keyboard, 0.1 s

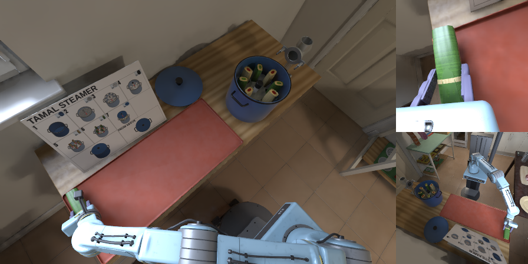R -351 782 4, -49 73 47, 77 12 62, 45. Base. Camera 1655, 8 93 37, 100 -8 0

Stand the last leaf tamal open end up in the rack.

> d18 r4 w8 e3 x10
